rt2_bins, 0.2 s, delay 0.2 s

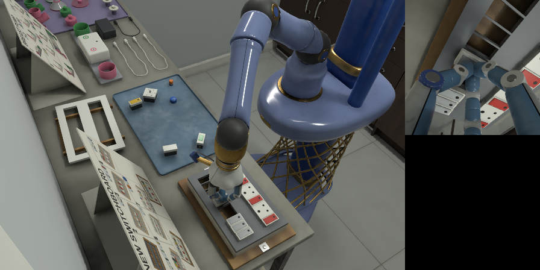R 542 252 83, 0 0 -100, -100 -5 0, 0, tips 0 -6 147, 5 4 147, -7 4 147. Base. Camera 891 678 927, -36 -57 -74, -87 49 5

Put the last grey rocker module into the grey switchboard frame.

0 128 128 125 128 128 128 255 128 128 128 128 128 128 128 128 128 128 128 128
